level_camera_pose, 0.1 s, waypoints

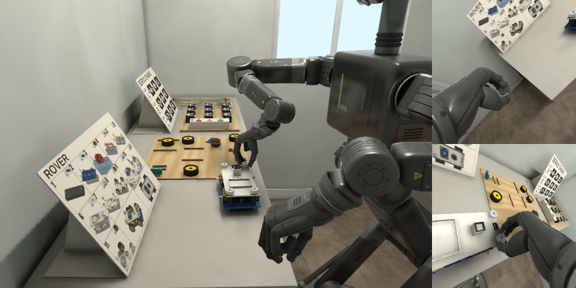R 101 466 989, 0 100 1, -77 -1 64, 19, tips 15 30 125, 24 65 125, 6 64 126, -10 43 56, -22 41 51. L 123 399 460, 0 100 0, 97 0 -23, 5, tips 15 -37 124, 24 -56 125, 6 -57 125, -10 -40 66, -22 -39 60. Base. Camera 551, 0 38 93, 100 0 0
R525617497500600501423499564019t500500500i500500500m500500500r500500500l500500500 L531600365500600500597500477005t500500500i500500500m500500500r500500500l500500500 B500500500

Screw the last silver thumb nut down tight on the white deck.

R525615497500600500401500515031t500494500i500505500m500507500r500499504l500498504 L531600365500600500598500478005t500501500m500501500 B500501500
